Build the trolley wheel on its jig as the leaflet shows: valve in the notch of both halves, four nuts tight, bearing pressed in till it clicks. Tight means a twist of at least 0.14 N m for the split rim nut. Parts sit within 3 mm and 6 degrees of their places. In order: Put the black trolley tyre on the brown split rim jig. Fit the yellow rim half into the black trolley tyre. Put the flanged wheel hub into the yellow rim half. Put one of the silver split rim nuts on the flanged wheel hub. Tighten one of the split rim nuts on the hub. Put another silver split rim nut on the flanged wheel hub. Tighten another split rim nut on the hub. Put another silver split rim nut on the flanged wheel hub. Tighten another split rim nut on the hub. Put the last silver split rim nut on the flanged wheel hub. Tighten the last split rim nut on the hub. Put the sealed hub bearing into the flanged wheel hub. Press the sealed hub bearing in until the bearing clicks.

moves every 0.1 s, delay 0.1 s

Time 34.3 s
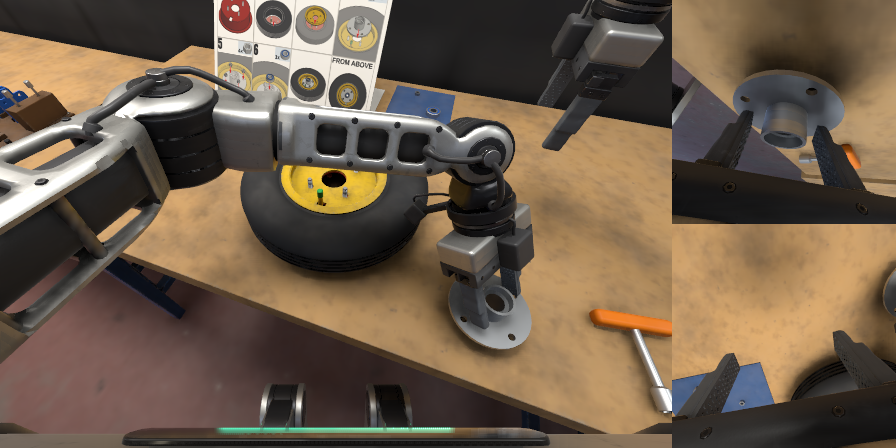C554 R576560341500600500467500406096e616523284 L555592286535582455579500561062e464540308 E500554

hold
hold
L500500501500500500460
L500500501500500500460
L500500500500500500460
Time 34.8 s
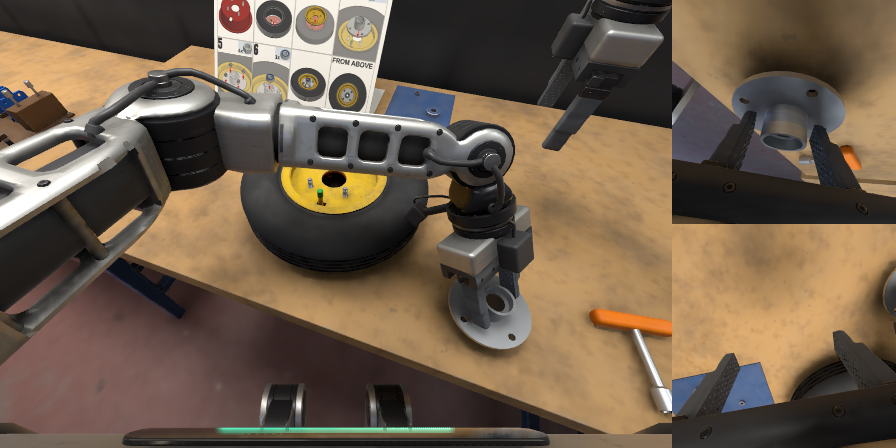C554 R576560341500600500467500406096e616523284 L555593286535582455579500562040e464540308 E500554

hold
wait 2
L500492500
L499483501e499488502
L497471503e494480504
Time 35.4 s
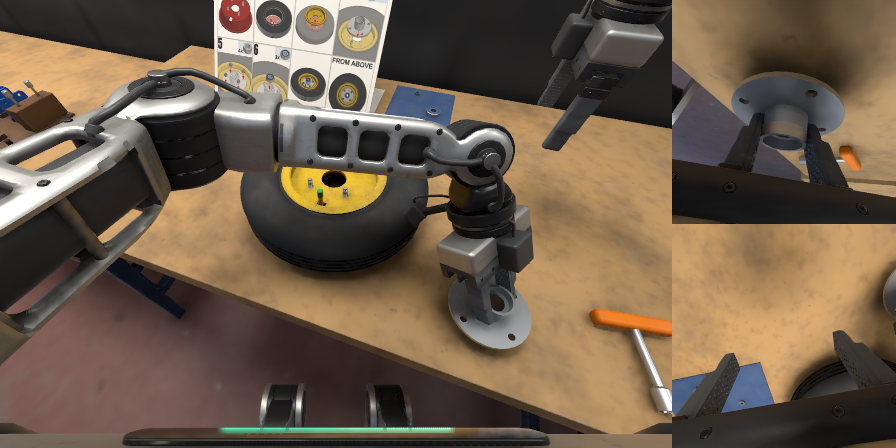C554 R576560341500600500467500406096e616523284 L555592286535582455579500562040e464540308 E500554

Re501498499 L491463508e490480505
L480461520e480481506
Re500498500 L470464530500499499500
L463471536
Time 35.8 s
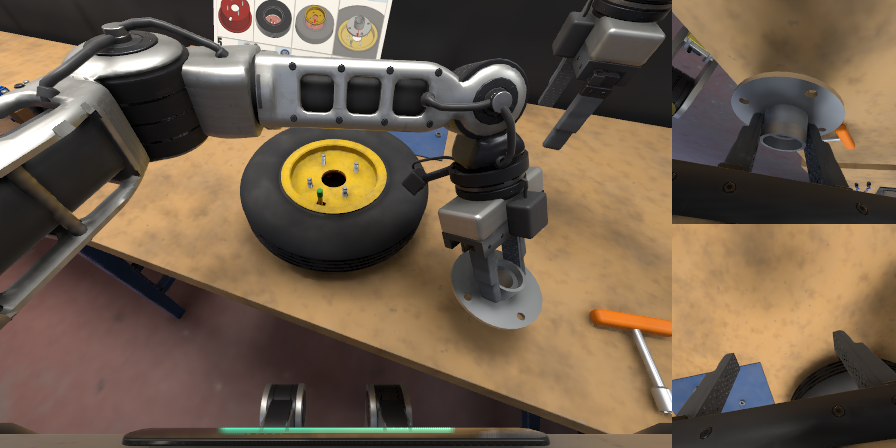C554 R576558341500600500467500406096e616522284 L549575292535582455579500562040e456528311 E500554

L461476539500499500500
L459484540
L458486542499498500500
L457487542
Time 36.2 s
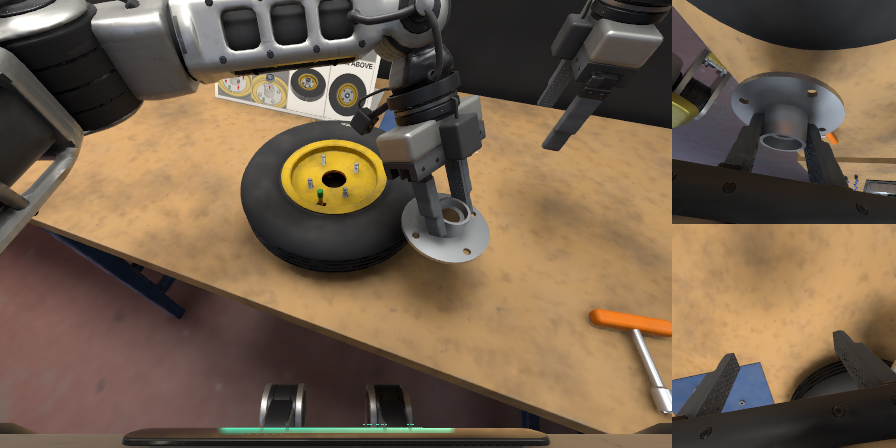C554 R576560341500600500467500406096e616522284 L532568308536582456578500563040e441527311 E500554

L457488542500499500500
L458488541500499500500
L459489540
L463493536500499500500
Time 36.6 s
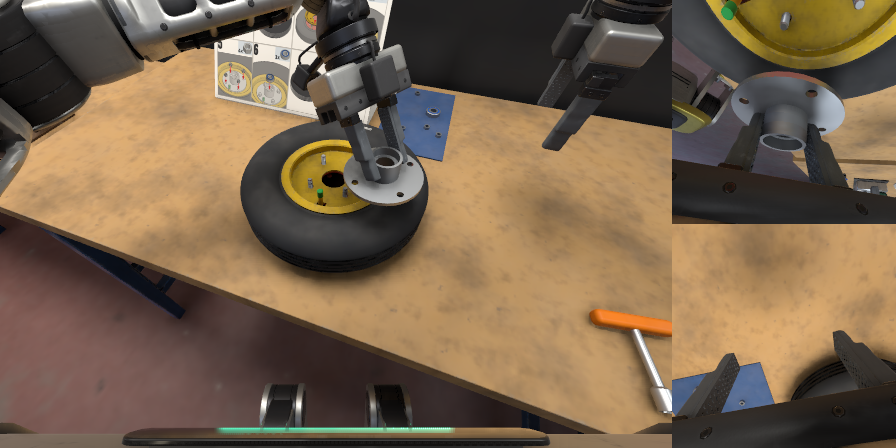C554 R576560341500600500467500406096e616522284 L513563326537582456576500565040e433525310 E500554

L469498530
L479504521
L488508513
L495506505
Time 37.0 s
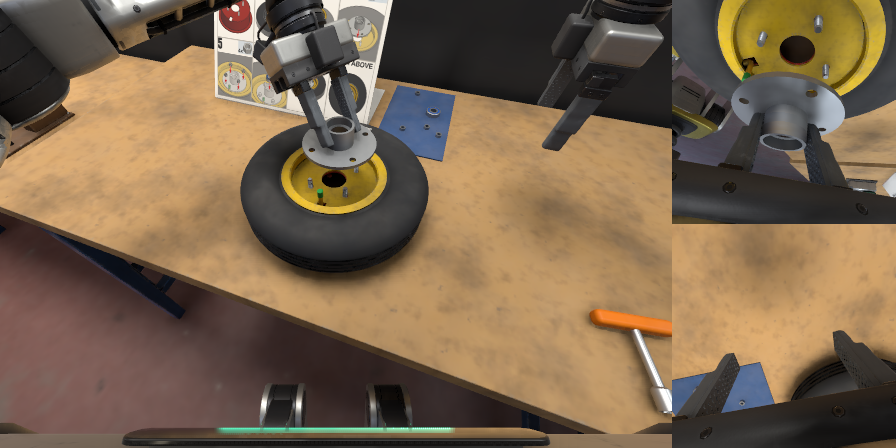C554 R576560341500600500467500406096e616522284 L502563337537582456576500565040e431526310 E500554

hold
L500499500500499500500
hold
hold
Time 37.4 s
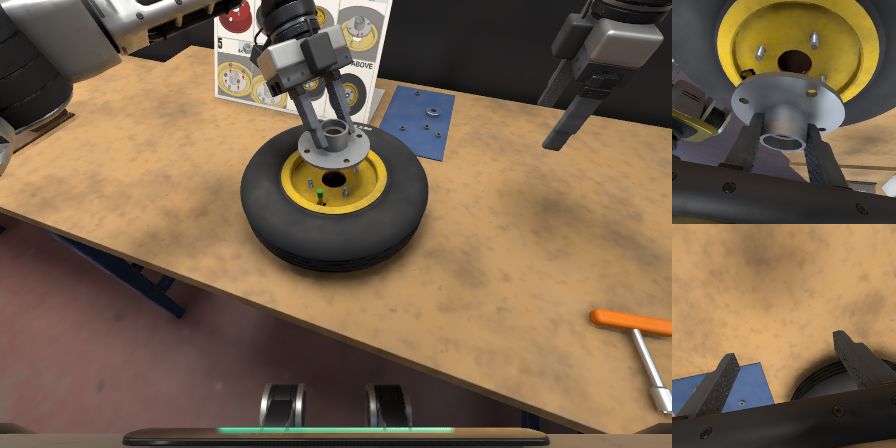C554 R576560341500600500467500406096e616522284 L501565338538582457575500566040e431526310 E500554

L500508500
L500518500
L499525500
L500525500
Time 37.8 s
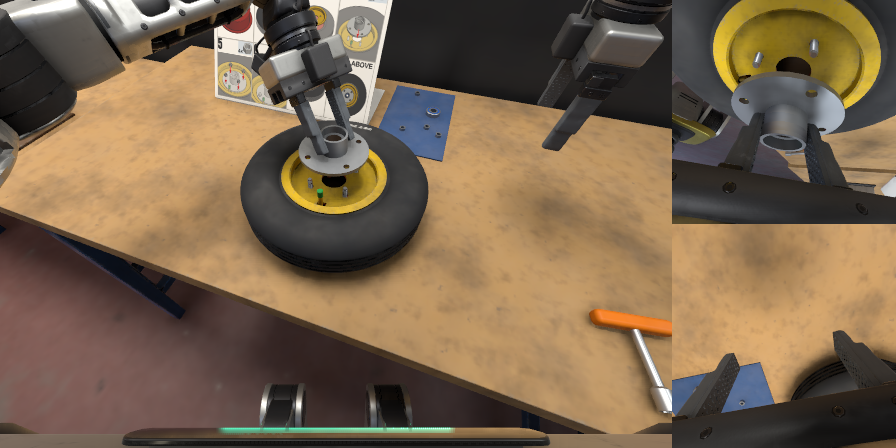C554 R576560341500600500467500406096e616522284 L501569338538582456575500566040e431529310 E500554

L500523500
L500519500
L499515500
L499511500
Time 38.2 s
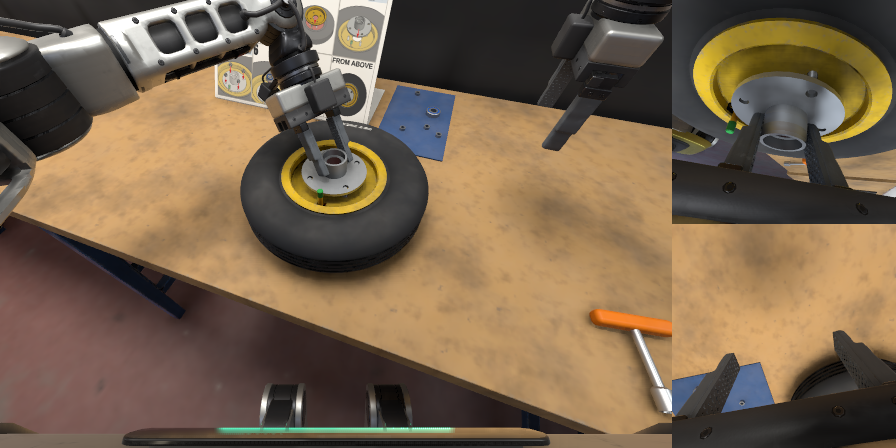C554 R576560341500600500467500406096e616522284 L501580338538582456575500566040e431535310 E500554

L500505500
hold
hold
L500502500500500500514
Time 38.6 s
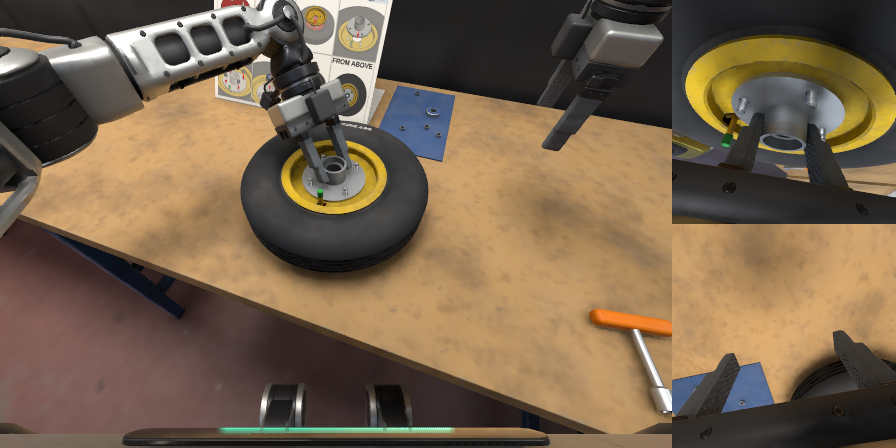C554 R576560341500600500467500406096e616522284 L501582338538582456575500566040e431535310 E500554

L500502500500500500510
hold
hold
L500499499
L500494499
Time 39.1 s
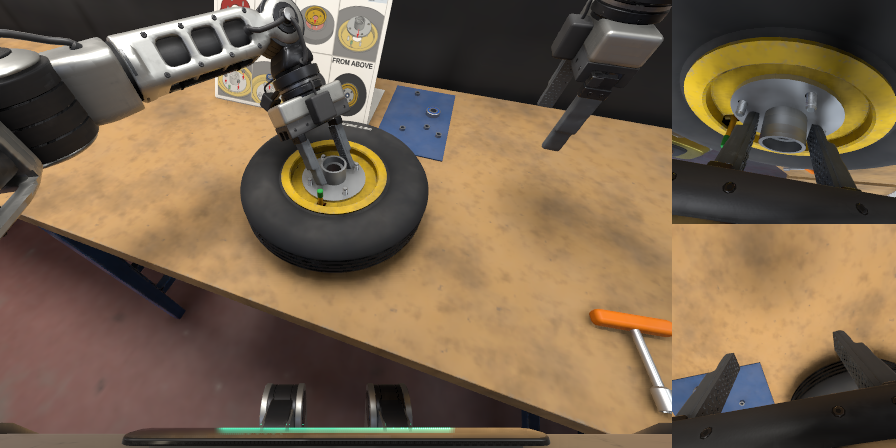C554 R576560341500600500467500406096e616522284 L501582338538582456575500566050e431535310 E500554

L500488500
L500480500
L500475500
L500477500
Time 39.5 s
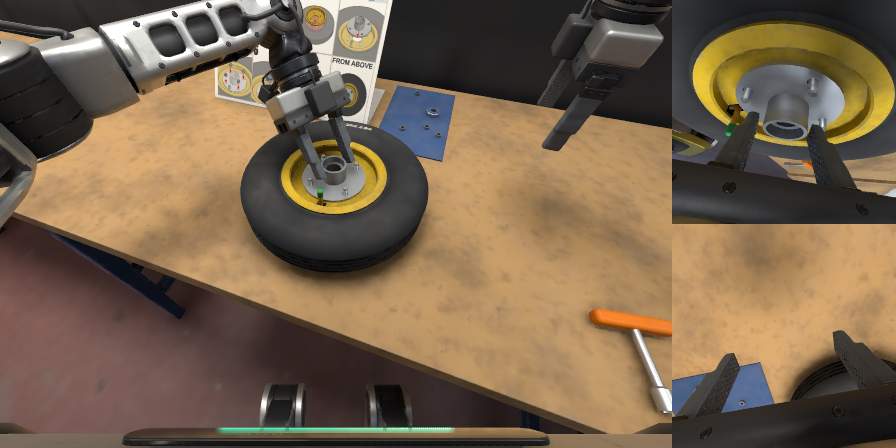C554 R576560341500600500467500406096e616522284 L501576338538582457575500566050e430532310 E500554

L500483501
L500491500
hold
hold
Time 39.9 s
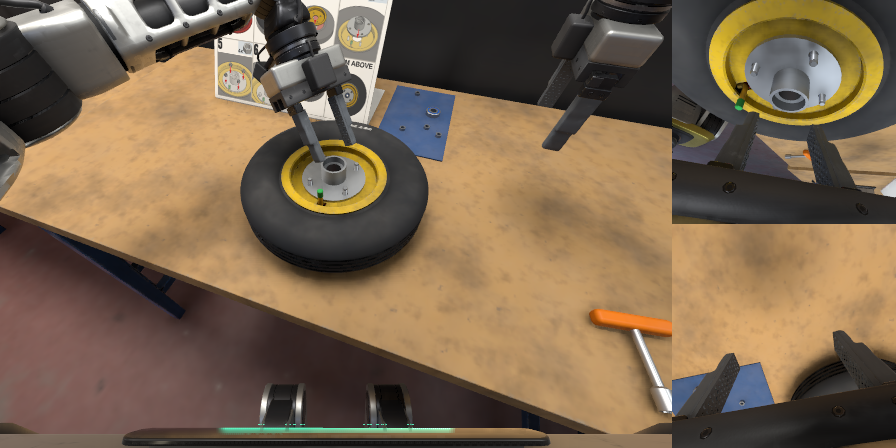C554 R576560341500600500467500406096e616522284 L501570338538582457575500566050e431530310 E500554

hold
L498498503513500511500
L495496506526500523500
L494492507532500527500e506457498
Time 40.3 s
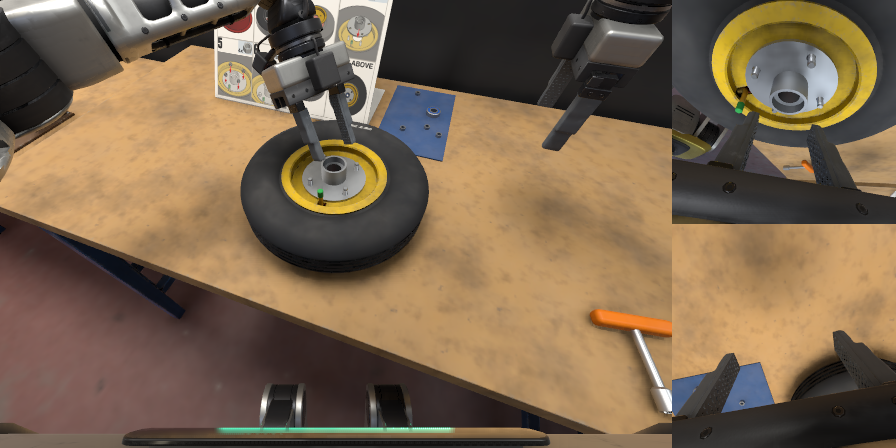C554 R576560341500600500467500406096e616522283 L500569339528590467575500566050e430527310 E500554

L494493508529500524500e511461497
L496495506518500515500e508476497
Le503494499
L499499501501500501500
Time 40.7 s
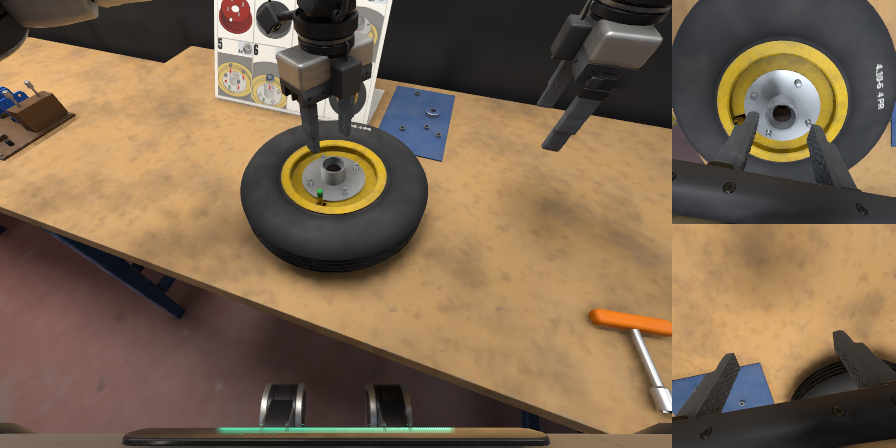C554 R576560341500600500467500406096e616523284 L498567342500600500575500566050e434513309 E500554

L500500500
hold
B499500506
B499500516
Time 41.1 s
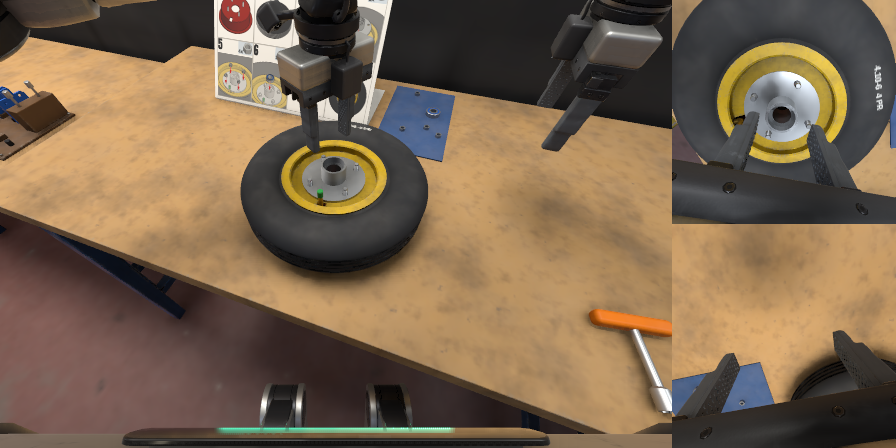C554 R576560341500600500467500406096e616523284 L498567342500600500575500566050e434513309 E500554

B500500528
R499500500 L499500500 B501500539
R499500501500499500500 B500500550
L499500500 B500500558
